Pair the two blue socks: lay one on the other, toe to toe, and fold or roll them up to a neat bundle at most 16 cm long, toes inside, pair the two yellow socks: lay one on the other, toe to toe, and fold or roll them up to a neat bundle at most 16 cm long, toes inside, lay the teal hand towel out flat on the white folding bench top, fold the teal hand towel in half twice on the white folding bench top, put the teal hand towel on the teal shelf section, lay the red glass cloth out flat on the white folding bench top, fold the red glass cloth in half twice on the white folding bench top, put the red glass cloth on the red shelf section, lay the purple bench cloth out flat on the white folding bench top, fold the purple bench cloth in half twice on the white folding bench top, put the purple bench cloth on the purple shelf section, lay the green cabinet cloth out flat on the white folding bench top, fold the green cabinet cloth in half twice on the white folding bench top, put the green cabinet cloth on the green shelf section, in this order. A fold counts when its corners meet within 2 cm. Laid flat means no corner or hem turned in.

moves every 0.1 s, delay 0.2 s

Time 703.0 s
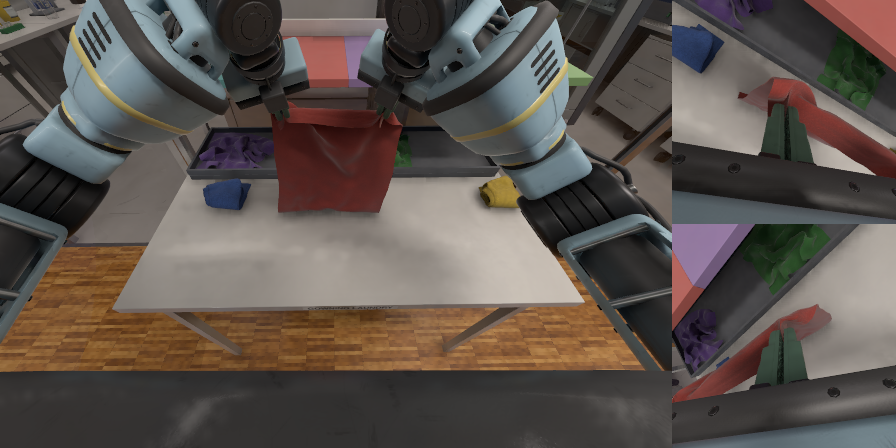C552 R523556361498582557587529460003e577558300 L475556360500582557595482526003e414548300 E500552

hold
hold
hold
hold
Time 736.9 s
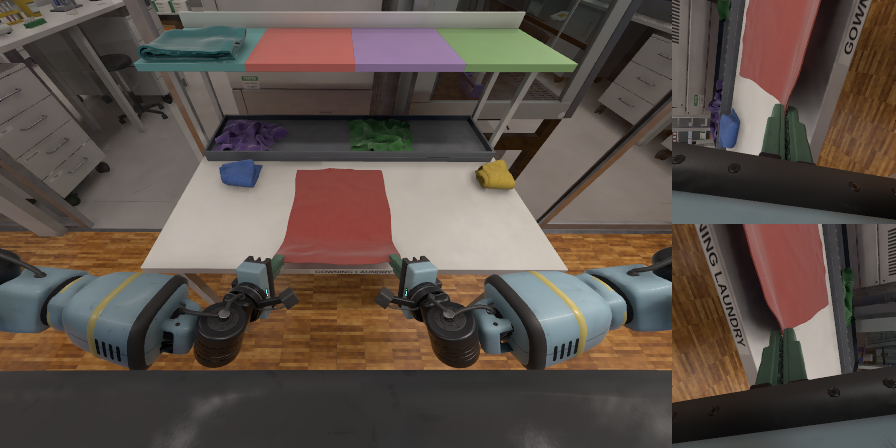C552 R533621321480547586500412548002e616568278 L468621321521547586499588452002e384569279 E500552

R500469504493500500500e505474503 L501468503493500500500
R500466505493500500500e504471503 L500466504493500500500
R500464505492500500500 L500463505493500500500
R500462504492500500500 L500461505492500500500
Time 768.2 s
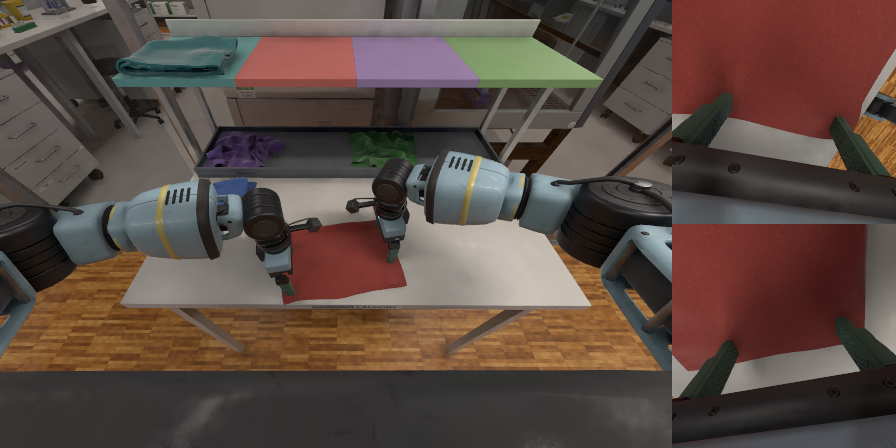C552 R533635341508600501486500599106e590560297 L473635319507600501515500401106e398564291 E500552

R496503515500491498500 L503504498500491498500
R496503516500491498500 L503504497501491498500
R496503516501491498500 L504504497501491498500
R495503515501491498500 L505504497500491498500
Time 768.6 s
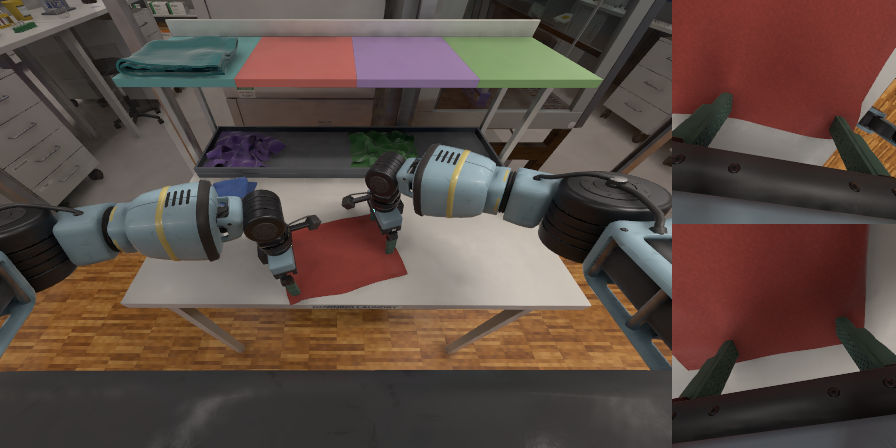C552 R531635348510599502474500597106e584559299 L474635319509600502527500404106e398565291 E500552

R494503514501491498500 L505504497500491499500
R494503514501491498500 L506504496501491499500
R495503514501491498500 L506504495501490498500
R494503514501491498500 L506505496501490498500
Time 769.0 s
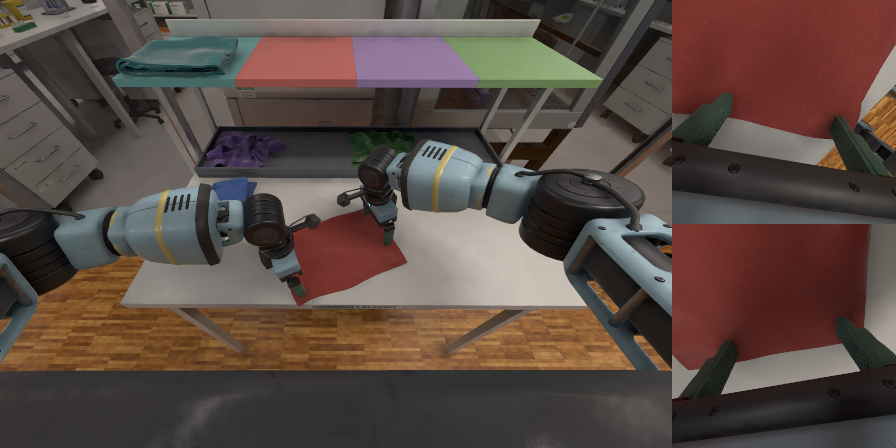C552 R529635354512599505462500593106e577560300 L476635318510599504539500408106e398566290 E500552

R493503514501490498500 L506505496501490498500
R492503514501490498500 L507505496501490499500
R492504513502490498500 L508505496501491499500
R492504512502490498500 L508505496501490498500
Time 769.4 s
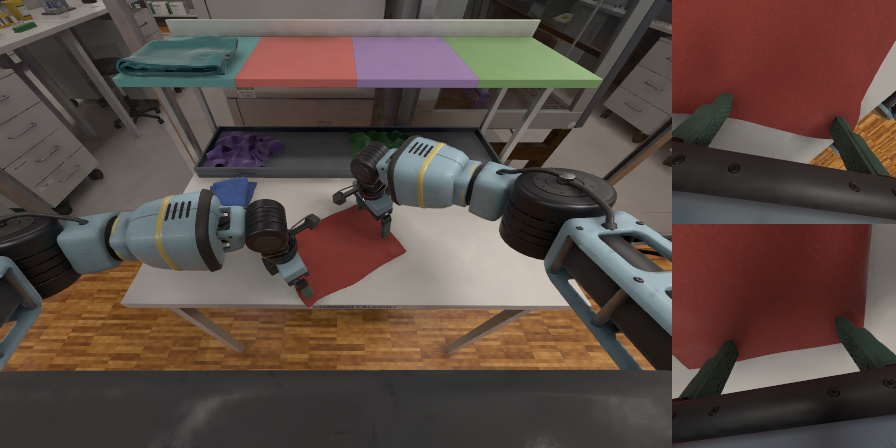C552 R526635360514599508450500586106e571560301 L478635316512599507552500414106e398568290 E500552

R492504512501490498500 L508505496501490498500
R492504512501490498500 L508505496501490499500
R491504511502490498500 L509505496501490499500
R491504510502490498500 L509505496502490499500e507504502
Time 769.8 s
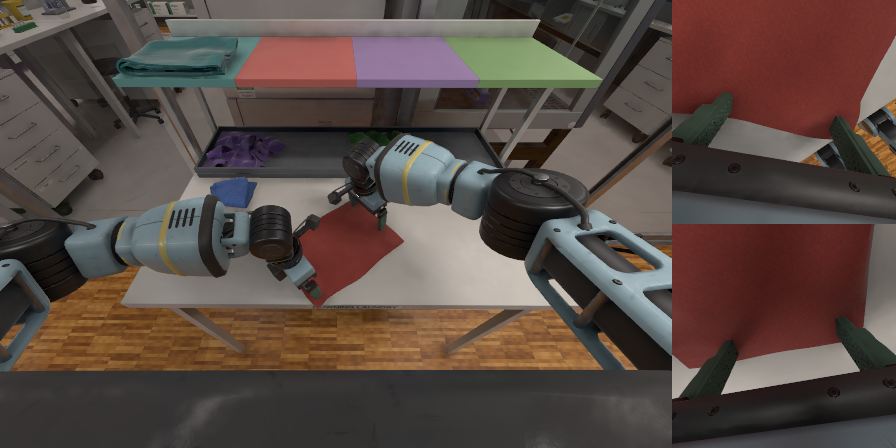C552 R523635365515598512438500578106e563560302 L482635315513599511563500422106e399570290 E500552

R490504509501490499500 L509505496502490499500
R490504508501490499500 L510505496501490499500
R490504506502490499500 L510505496501490499500
R490504505502490499500 L510505495502490499500
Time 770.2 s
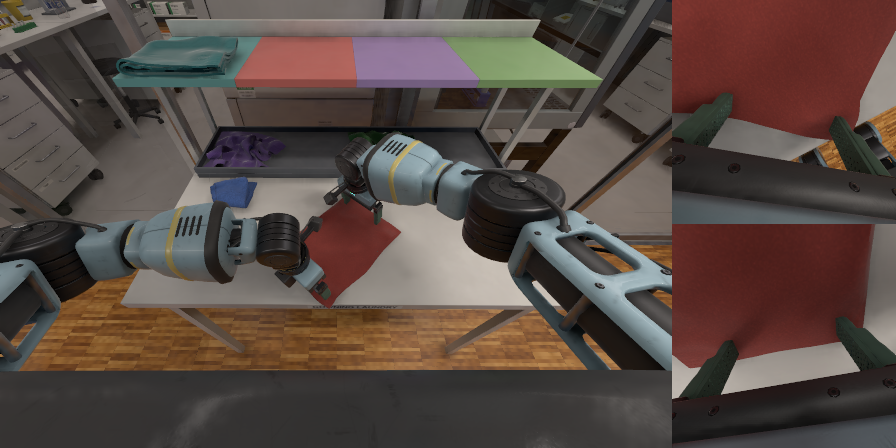C552 R519635369515597516427500569106e557561301 L485635313514598515574500432106e402571290 E500552

R489504505501490499500 L510505495502490499500
R489504505502490499500 L510505495501490500500
R489504504502491499500 L509505496501491500500
R490504503502491499500 L510505496502491499500
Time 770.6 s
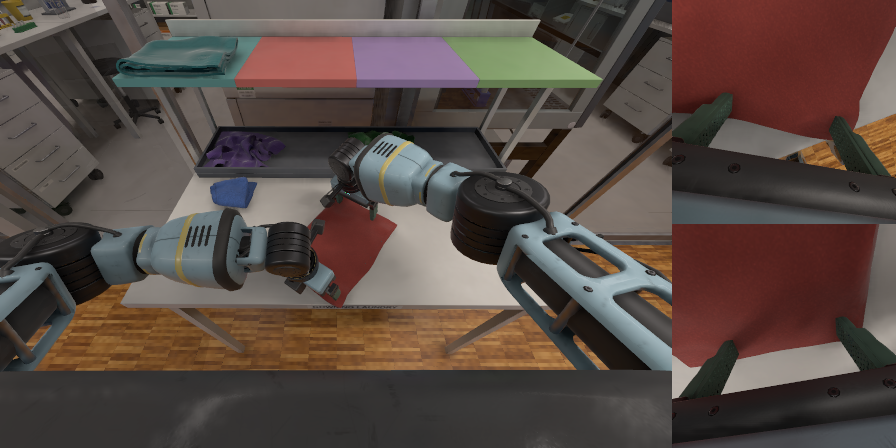C552 R515635371515597521418500558106e553561301 L489635312513597519583500444106e405574291 E500552

R489504503501490499500 L509505496502490499500
R488504502501490499500 L510505496501491500500
R489504501502491500500 L510505496501491500500
R490504501502491500500 L510505496501491500500
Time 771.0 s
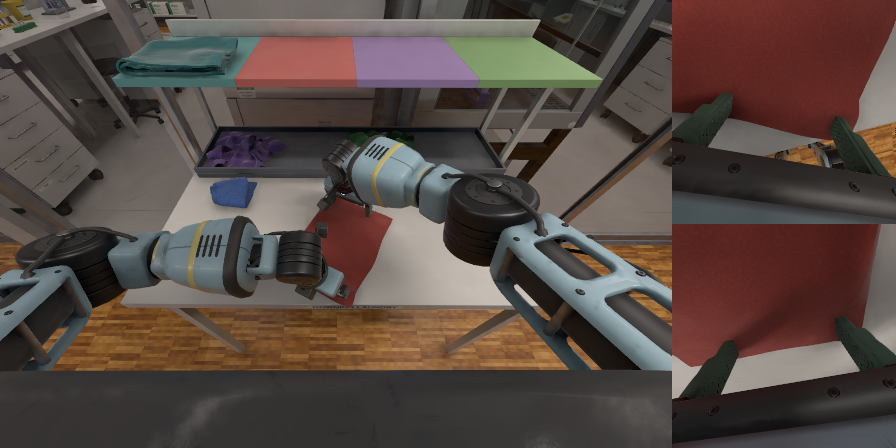C552 R511635372513596525411500546106e550561300 L493634310512597523589500455106e409577291 E500552

R491504501501492499500 L509505497501491500500
R489504500501492499500e495498499 L509505498502492500500
R489504499501491500500e499498500 L509505497501492500500
R490504499501491500500 L509505497501492500500
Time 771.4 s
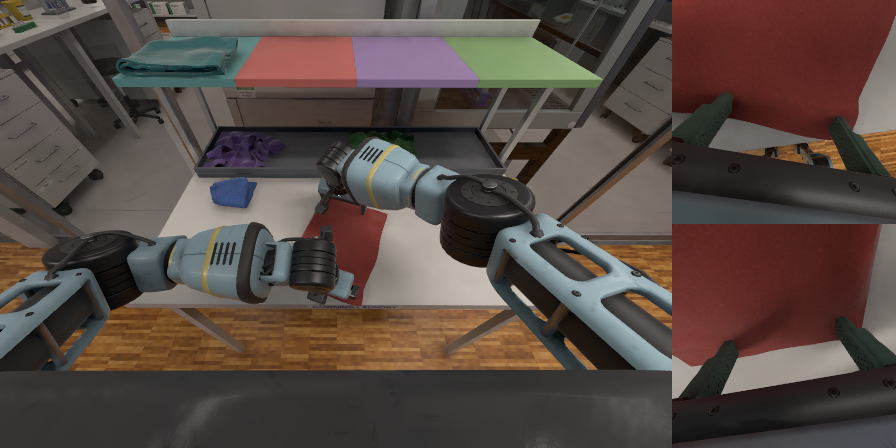C552 R507635373511595529406500535106e548562300 L497634309509596526594500467106e414580292 E500552

R491504498501492500500 L509505498501492500500
R491504498501493500500 L508505498501492500500e513503501
R491504498501493500500 L507505498501493500500
R491504497501493500500 L507506498501494500500
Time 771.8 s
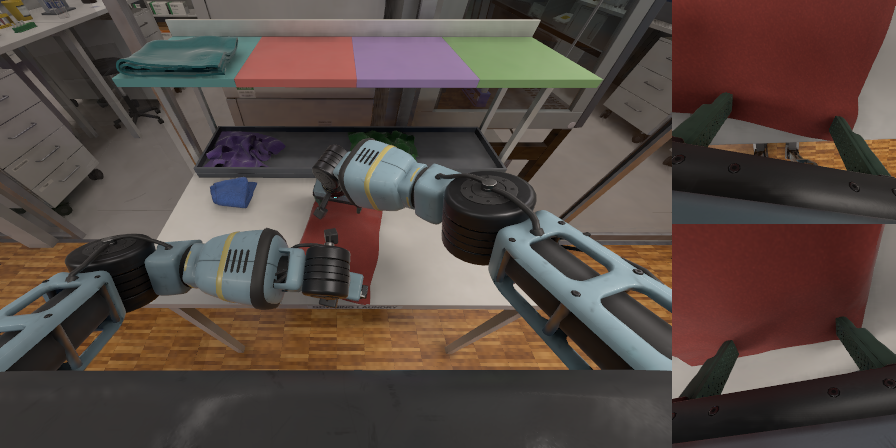C552 R503635372508594533403500524106e548561300 L501634308507595529598500478106e420582292 E500552

R492504497501493500500 L507506498501493501500
R492504497501493500500 L507505498501493501500
R493504497501494500500 L506505498500494500500
R493504497500495500500 L505506498500495500500
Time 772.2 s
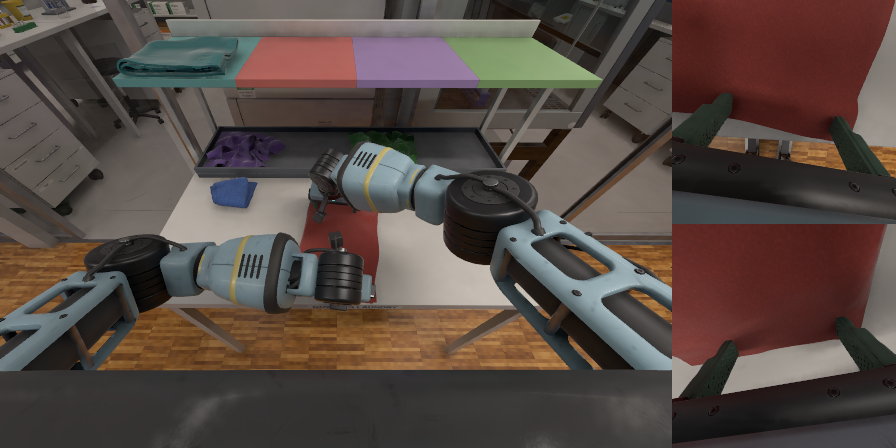C552 R500635371505593536401500514106e549561300 L504634307504595532599500488106e425583292 E500552

R494504497500495500500 L505505498501495501500
R494504496500495500500 L505505499501495501500
R496504497500496500500 L504505499500496500500
hold
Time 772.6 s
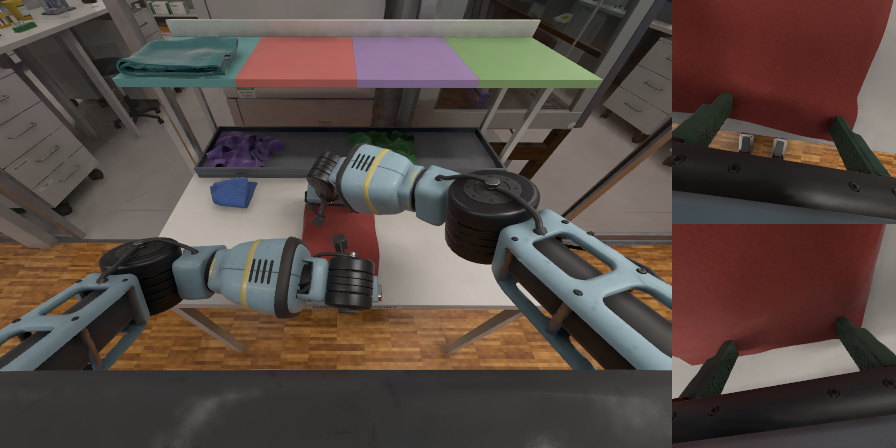C552 R497635370503593537400500506106e550560300 L506634306502594534600500495106e428585292 E500552

hold
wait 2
R500502499500500500497 L499503500499500501497
R500499499 L499501501
R500494500499500500497 L500496501
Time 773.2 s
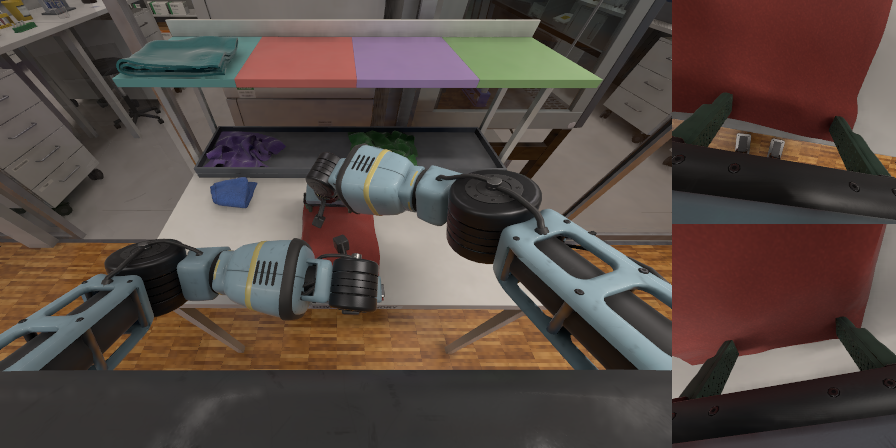C552 R496635370502593538400500504106e550560300 L507634306501594534600500498106e430585292 E500552

R500490500 L500491500500500500497
R500488500 L500488500
R500489500 L499488500
R501490500 L499489501
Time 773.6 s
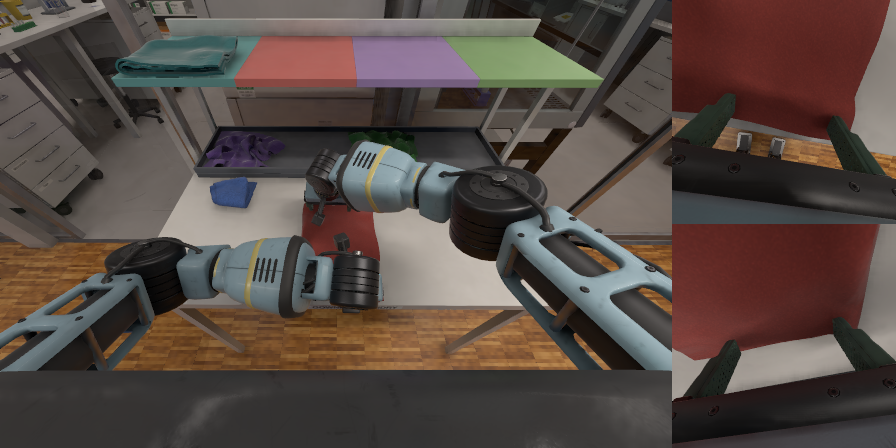C552 R496632369502593537400500504100e551559301 L507632306501594533600500497100e430584292 E500552

R502492499500501500494 L499492501500501501494
R505493498500503501500 L496493501500503502500
R509494495500505503495 L493494502500505502496
R513494493500508504500e521491503 L490494504500508503500e490488505
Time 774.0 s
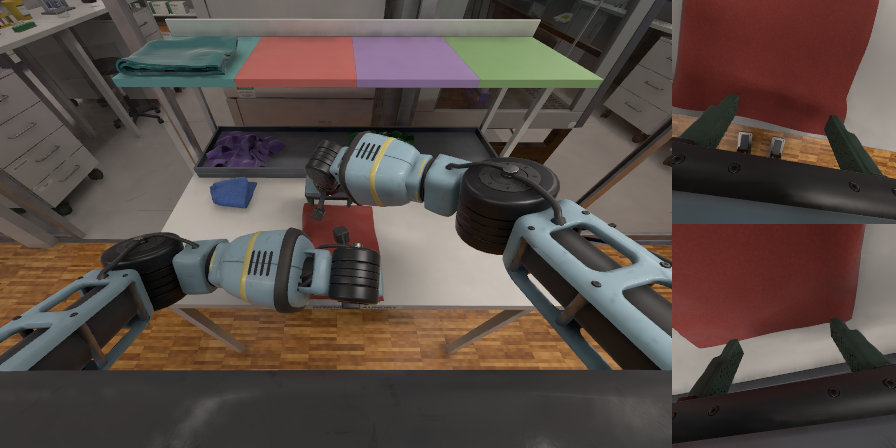C552 R497628369502593537400500505094e553556301 L507628306501594534600501497094e430583293 E500552

R516494492500511504496 L487494505499511505496
R519494490500513505500 L484494507499514506500
R521496488500515506496 L483494507499515506495
R522495488500516506500 L482494508500516506500
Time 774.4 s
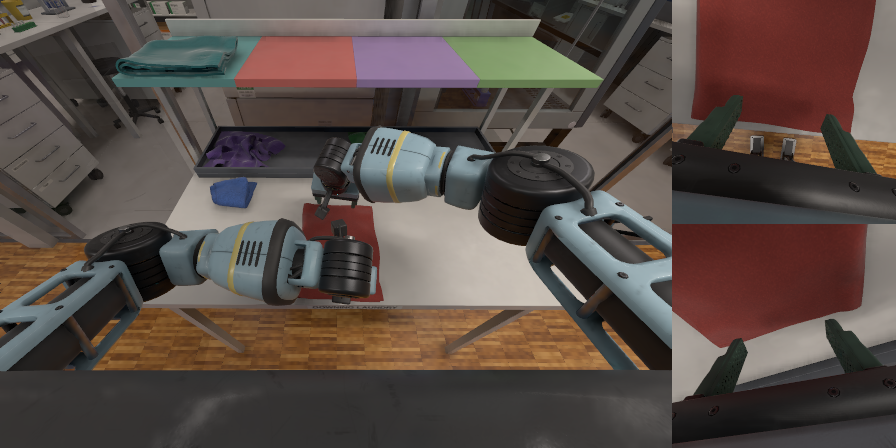C552 R502625367501593538401495516085e561553302 L503625308500594534599506485086e426578295 E500552

R522496488500516506496 L482496509500517507496
R522496487500517507500 L482496509500518507500
R521497486499517507496 L482497509499518507496
R518498487499516507500 L484497509499517506500
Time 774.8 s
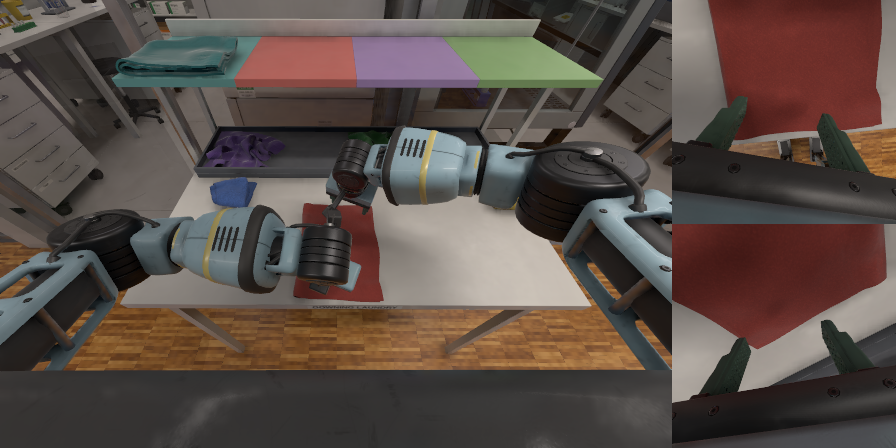C552 R511622362502593538409486538077e574551302 L495622311499594533591514462077e419572296 E500552

R514499487500515507495 L486498509500516505496
R510499488500514507500e516499496 L488499509500515505500
R508499489500514507497 L490499510500515505496
R505500489499513507500 L493500510500514504500e491489500
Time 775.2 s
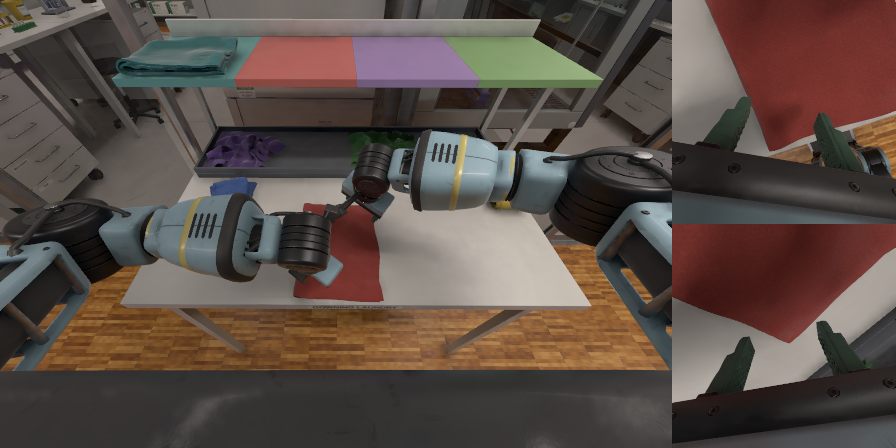C552 R519621356500593537423477559068e585552300 L488621315499594533577522440069e412567296 E500552

R504502488499512507496 L494501511501514503497e491490500
R503502488500513508500 L495501513502515503500
R502502487500514509497 L494502513502516503496
R502502487499514509500 L494502514502516503500
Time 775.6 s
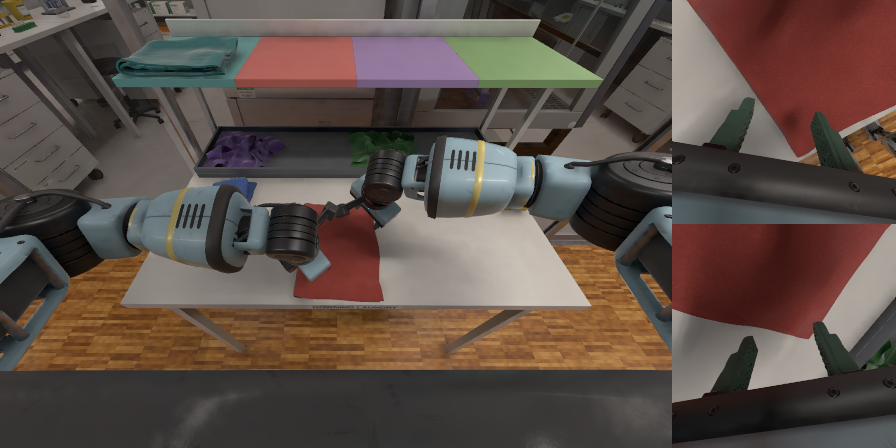C552 R521621351498593537439469573061e590552298 L485621319501594534560527425062e408563295 E500552

R503503487499513510496 L495503514503517503497
R502503487500513510500 L496503514503517502500
R502504487500513510496 L496503515503516502496
R501504487499512509500 L496503514504515502500
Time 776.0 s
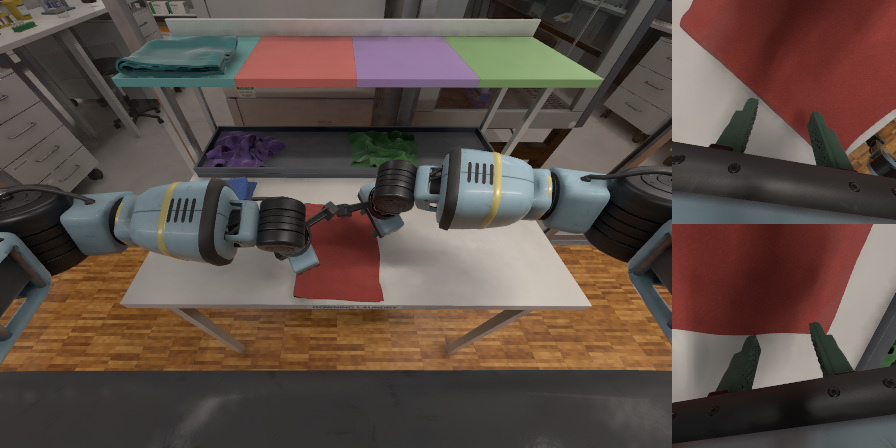C552 R522622345493592538460463584054e596556295 L483622325505593536539532413055e404560294 E500552

R501503489499512509497 L496503513504514502496
R500503490500511508500 L497503512503513502500
R500503491500509507496e508504495 L498502511503512502497e496494499
R501502492500508506500 L498502509502510501500
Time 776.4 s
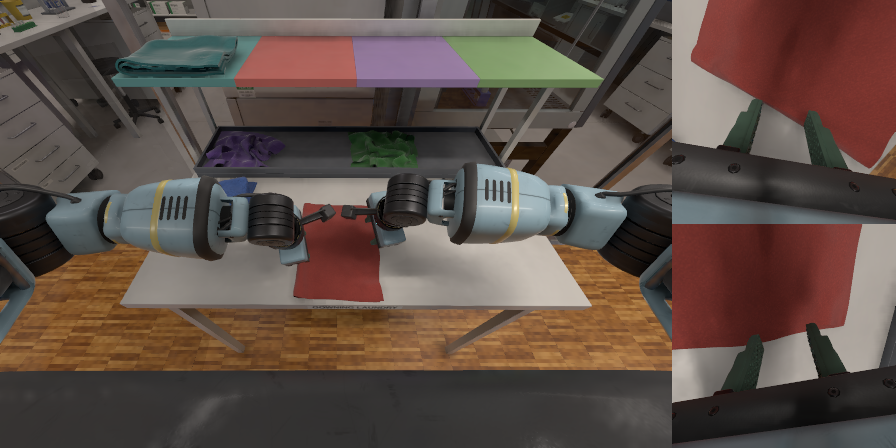C552 R523623340487591539482459589047e601560292 L481623331511591539517537409047e400559293 E500552

R501501494500507505497 L498502508502508501496
R500502495499505504500 L499502506502506501500
L500501503501504500500
R500501499500501501500 L499500501
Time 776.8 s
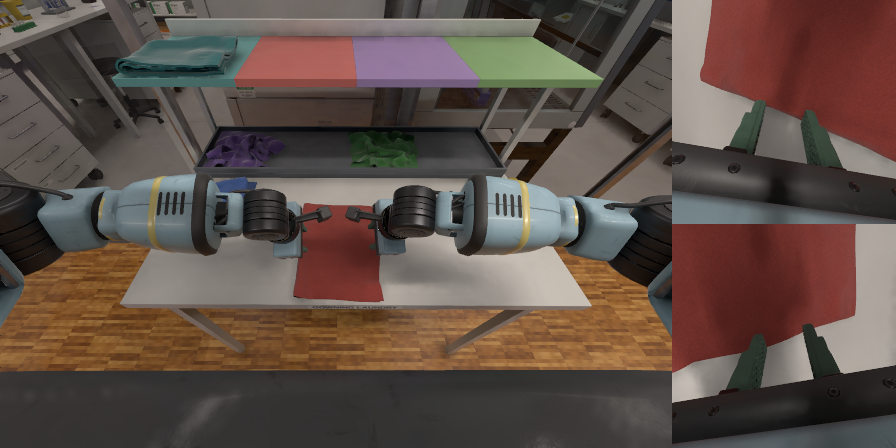C552 R523624337484590541497458591040e604562290 L480624335515590540502541409040e399557293 E500552

hold
hold
R501500500
hold
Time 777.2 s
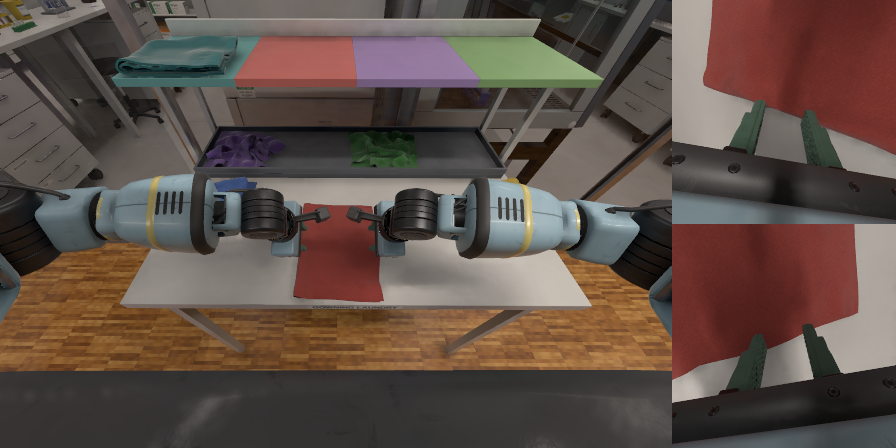C552 R523624336483589541501458591040e605562289 L480624336516590541499541409040e398557292 E500552

hold
hold
L501500499
hold
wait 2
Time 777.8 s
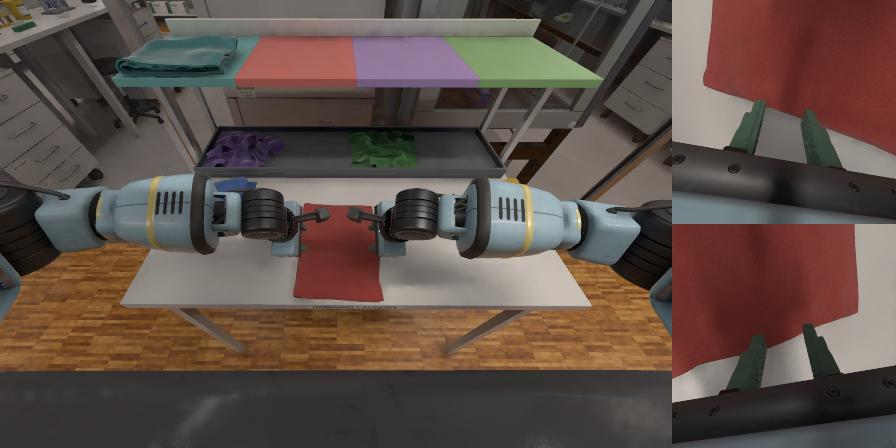C552 R523624336483589541500458591040e605562289 L480624336516590541499541409040e398557293 E500552

B495500500
B483500500
B467500500
L500498496 B456500500
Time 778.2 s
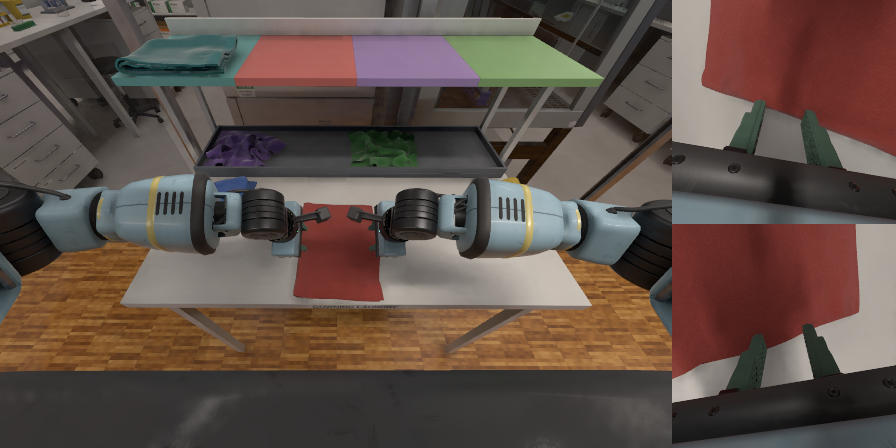C552 R523624336483590541500458591040e605562289 L480624335516590540499541409040e398557292 E500552

B454500500
B462500500
B476500500
hold
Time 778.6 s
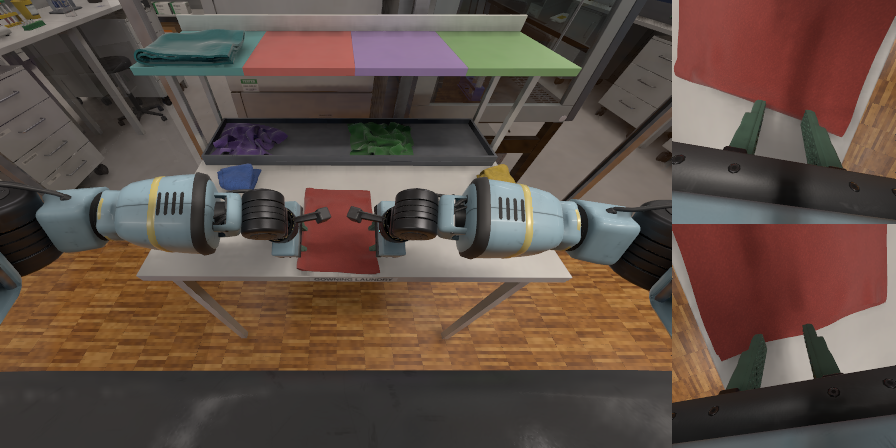C552 R523624336483589542500458591040e605563292 L480624336516590541499542409040e399557296 E500552

hold
hold
hold
hold
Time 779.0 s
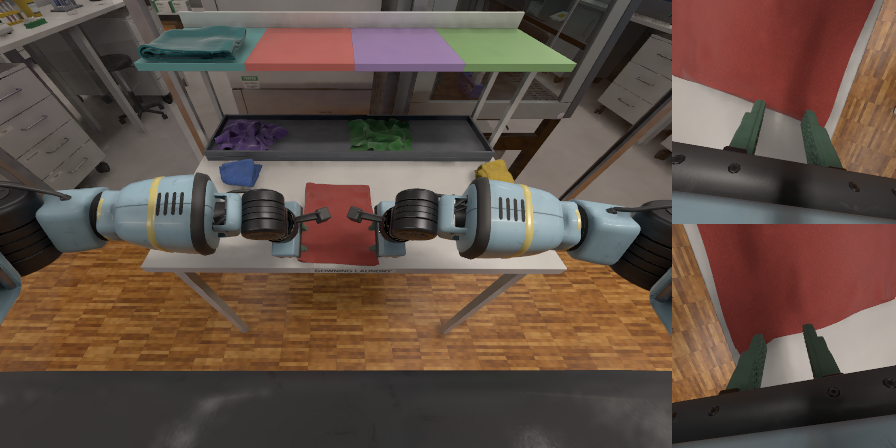C552 R523624336483589541500458591040e605562288 L480624336516590541499541409040e398557292 E500552

hold
hold
hold
R500503500 L500503501
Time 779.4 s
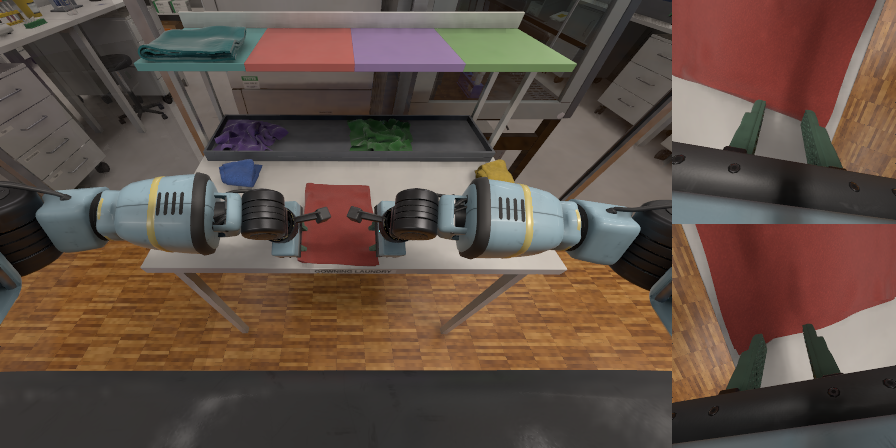C552 R523624336483589541500458591040e605562289 L480624336516590541499541409040e398557293 E500552

R499506500 L501505501
R498510501 L501510502
R497512502 L501512504
R497513502 L501514504
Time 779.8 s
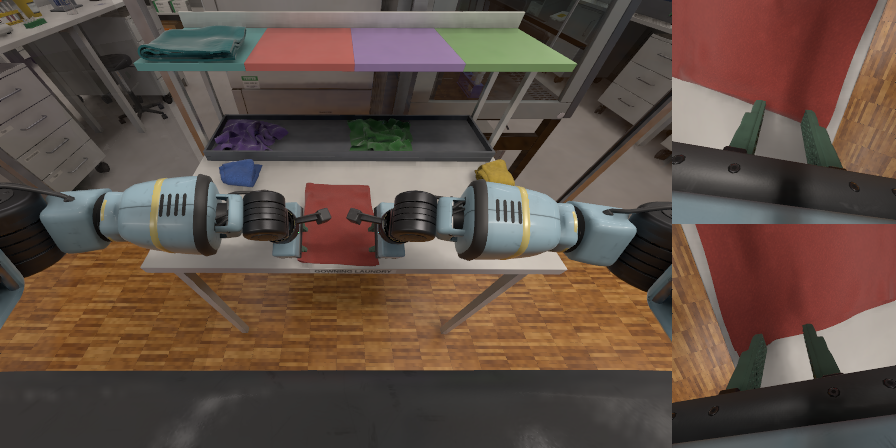C552 R523626336483589541500458591040e605563289 L481626336516590541499541409040e399558293 E500552

R498512502 L501513504501500499500
R498510501 L501510503
R499507501 L501507502
R500504500
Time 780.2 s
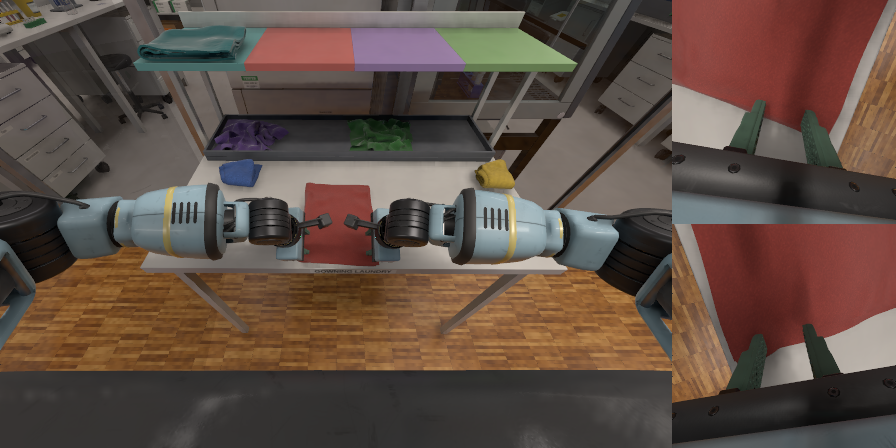C552 R522631337483589541500458591040e603566289 L481631338517589541499542409040e400561292 E500552

hold
hold
R500504498 L500504498
R500504496 L500504496
R501504493 L500505493
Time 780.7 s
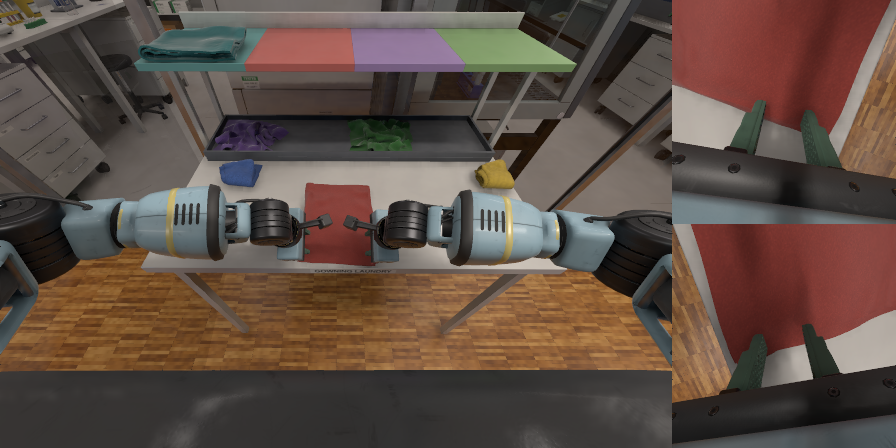C552 R522632337483589542500458591040e603567289 L481632339517589542499542409039e401562293 E500552

R501505490 L499505490
R501506488500501499500 L498505487
R501506487 L498506485
R501507488 L498506486
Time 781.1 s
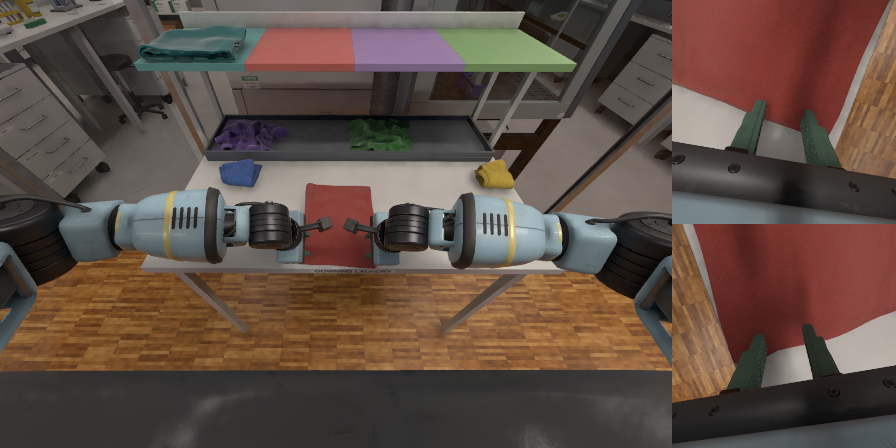C552 R521632335482589542500458591039e603567289 L482632336517589542499543410039e400562292 E500552

R501507490 L499506487498500501500
R501507491 L499507490
R501507493 L499507493
hold
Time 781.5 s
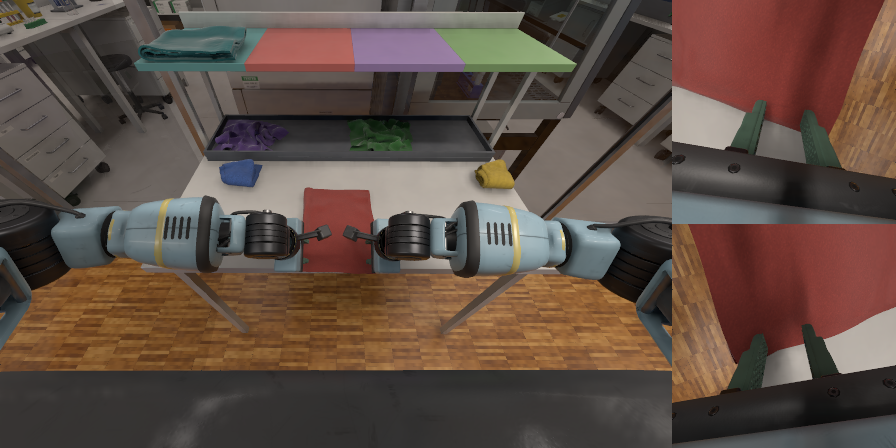C552 R521632331483589543501457590039e604568288 L481632331517589542499542409039e398563291 E500552

hold
R502507498
hold
hold
R502501498501500501500 L499500497502501499500
